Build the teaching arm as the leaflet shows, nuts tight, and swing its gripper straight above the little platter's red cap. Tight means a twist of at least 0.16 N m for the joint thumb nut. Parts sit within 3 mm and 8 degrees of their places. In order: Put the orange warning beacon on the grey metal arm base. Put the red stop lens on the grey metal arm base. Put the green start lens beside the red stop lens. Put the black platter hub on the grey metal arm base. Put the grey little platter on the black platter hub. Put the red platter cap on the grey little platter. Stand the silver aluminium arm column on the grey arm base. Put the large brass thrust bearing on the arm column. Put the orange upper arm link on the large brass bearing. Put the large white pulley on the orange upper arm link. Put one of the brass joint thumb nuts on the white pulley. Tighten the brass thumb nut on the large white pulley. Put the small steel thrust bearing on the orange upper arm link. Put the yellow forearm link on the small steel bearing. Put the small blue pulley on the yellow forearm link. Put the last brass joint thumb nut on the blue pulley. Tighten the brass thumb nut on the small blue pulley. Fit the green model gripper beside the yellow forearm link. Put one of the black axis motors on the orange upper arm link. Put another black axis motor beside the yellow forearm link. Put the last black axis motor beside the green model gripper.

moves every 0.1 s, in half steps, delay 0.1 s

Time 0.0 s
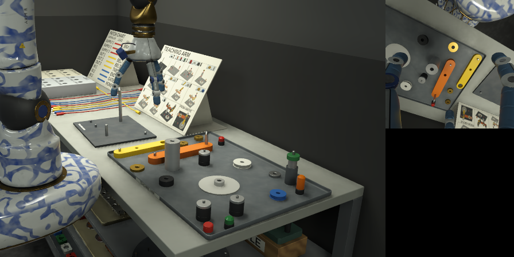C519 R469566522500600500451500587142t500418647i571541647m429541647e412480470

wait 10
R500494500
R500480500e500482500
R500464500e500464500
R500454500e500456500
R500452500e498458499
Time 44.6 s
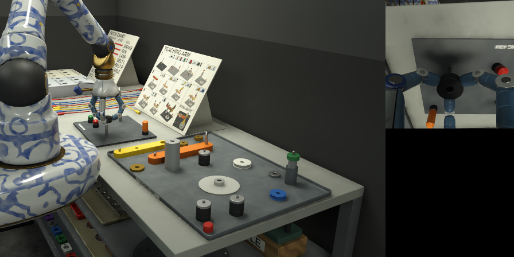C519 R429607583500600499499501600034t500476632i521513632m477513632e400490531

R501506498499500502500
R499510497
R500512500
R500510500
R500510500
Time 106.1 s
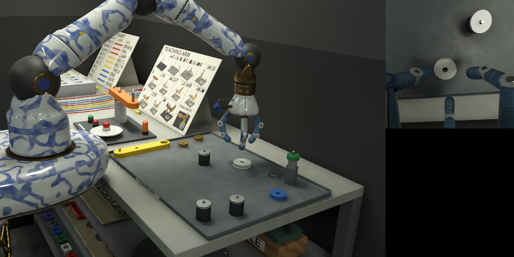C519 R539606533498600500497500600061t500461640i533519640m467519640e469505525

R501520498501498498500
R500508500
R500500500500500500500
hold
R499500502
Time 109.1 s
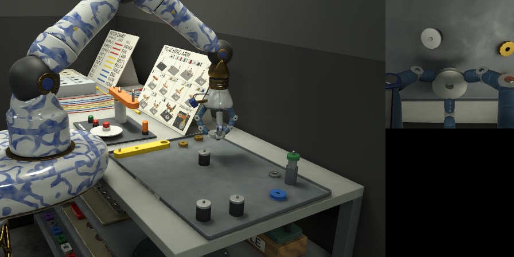C519 R519604550500600501494500600048t500467636i528516636m472515636e453496532

R411464577
R411464577499502502500
R411464577
R411464577
R411464575e442490510
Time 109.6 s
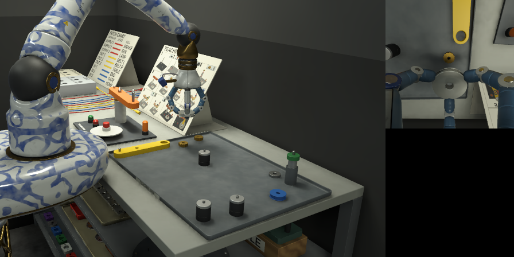C519 R495594571500600500495500600048t500467637i528516636m472515636e435489536

R411464577500502500500
R411466575
R413464576
R411464577501502503500
R411466577e457510516
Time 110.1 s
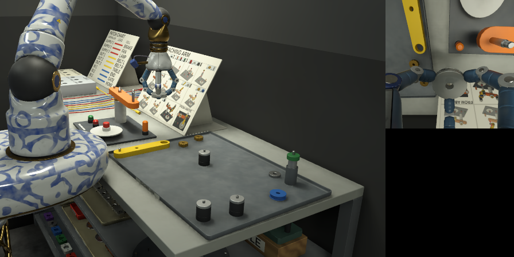C519 R471584592501600499496501600048t500467637i528516636m472515636e420488538

R411466577
R411466577
R410474578500502500500
R408488577
R424512564
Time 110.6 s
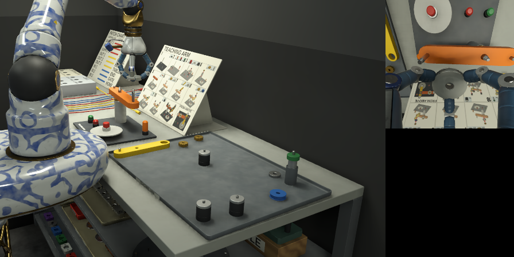C519 R447575613500600499498501600048t500467637i528516636m472515636e410492544

R445532547
R470538527
R487534511e490516510
R496520503502502501500e493508505
Re497502501
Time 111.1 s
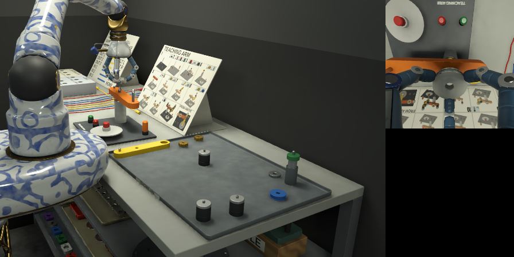C519 R434582624500600499498501600048t500467637i528516636m472515636e406500551

R503500499502500501500
hold
hold
R500502500
R500506500499500502500
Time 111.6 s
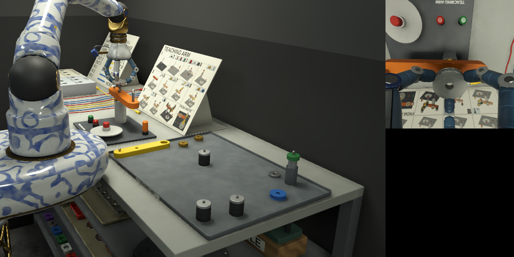C519 R434583624499600500499500600048t500467637i528516636m472515636e406501551

R500510500
R500512500
R501512498
R501510498
R500510500
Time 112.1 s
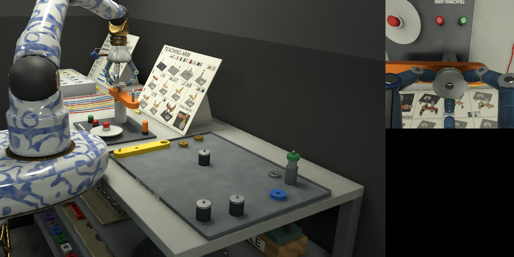C519 R434586624499600499499501600048t500467637i528516636m472515636e406502552

R500512500
R500512500
R500510500
R500510500
R500510500
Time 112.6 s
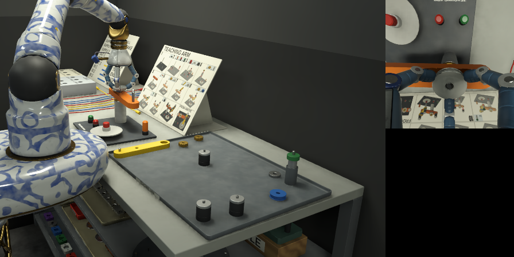C519 R434589624499600499499501600048t500467637i528516636m472515636e406503552

R500510500
R500508500
R500506500
hold
Rt500508497i489494495m511496496
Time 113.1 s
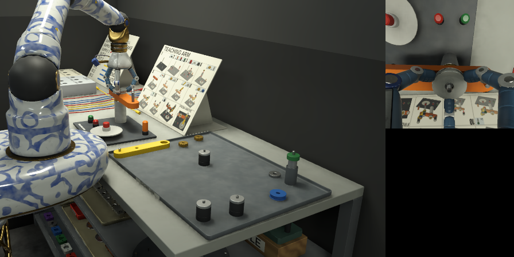C519 R434592624499600499499501600048t500467637i528516636m473515636e406503553

hold
R500498500t500506497i492496497m508497497
R500492500t500502499i497499499m502499499
R500486500t500499501i500500501m500500501
R500488500t500498502i501501502m499500502
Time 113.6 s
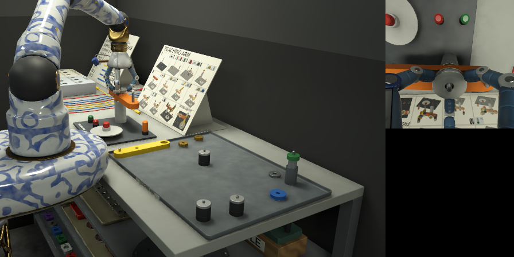C519 R434591624499600499499501600050t500467637i529516636m472516636e406503553

Ri501501503m499500503
Rt500498503i501501504m498501504
Rt500497504i502501504m498501504
Rt500496504i501501502
R500496500t500497502i502501501m498502501
R500484500t500499500i502501500m498502500
